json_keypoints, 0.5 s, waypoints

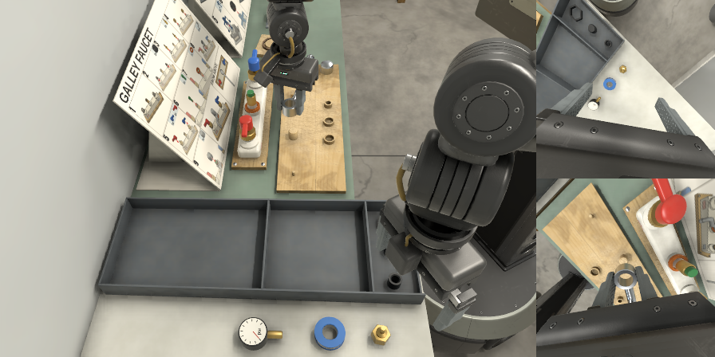R 530 -240 108, 0 0 -100, 66 -75 0, 35. L 602 250 239, 0 0 -100, 0 100 0, 110. Camera 838 406 761, -22 -58 -78, -90 42 -7
{"right": {"points": [529.2, -240.6, 227.7, 511.7, -219.6, 107.7, 547.6, -260.6, 107.6]}, "left": {"points": [602.4, 250.4, 358.8, 602.3, 315.4, 238.7, 602.4, 185.4, 238.8]}}

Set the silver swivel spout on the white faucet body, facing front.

{"right": {"points": [548.7, -272.8, 268.1, 546.4, -261.8, 148.1, 551.0, -282.5, 148.0]}, "left": {"points": [602.4, 250.4, 358.8, 602.2, 315.4, 238.7, 602.5, 185.4, 238.8]}}
